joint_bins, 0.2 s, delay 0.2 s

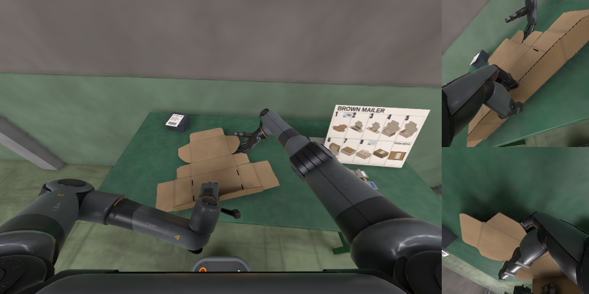R joints 60 18 -33 22 95 -77 83, 682 -79 78, -4 99 -10, 0 -10 -100, 96, tips 17 -13 122, 28 97 126, 6 107 125, -18 106 121. L joints 44 45 -98 130 -2 -91 111, 370 30 59, 5 0 -100, -100 -5 -5, 26, tips 17 -25 123, 26 -69 125, 6 -67 124, -14 -67 121. Torso joints 765. Base. Head 0 49. Camera 128 0 667, 66 0 -75, 0 -100 0

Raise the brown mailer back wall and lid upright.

129 127 128 126 128 128 127 255 128 128 128 128 129 128 128 128 128 128 128 128 127 128 132 128 134 126 129 180 129 130 128 128 126 128 128 122 127 128 122 127 128 128 128 128 128 128
